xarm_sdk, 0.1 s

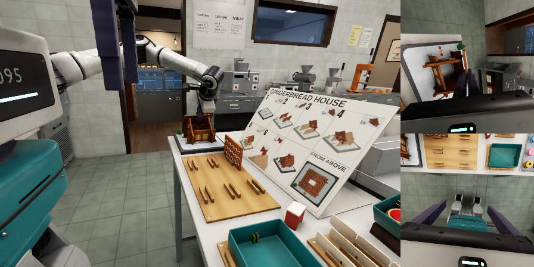R 303 36 1173, 0 0 -100, 0 -100 0, 128. L 506 491 982, -8 70 -71, -8 71 70, 5. Camera 382 -320 1193, 15 93 -33, 99 -16 2
right.set_servo_cartesian([302.8, 35.6, 1172.7, 180.0, 0.0, 0.0])
right.set_gripper_position(850)
left.set_servo_cartesian([506.1, 491.3, 981.7, 135.3, 0.3, -173.4])
left.set_gripper_position(34)

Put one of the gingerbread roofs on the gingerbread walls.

right.set_servo_cartesian([302.7, 35.6, 1172.7, 180.0, 0.0, 0.0])
left.set_servo_cartesian([505.3, 491.1, 979.8, 135.2, 0.3, -173.4])
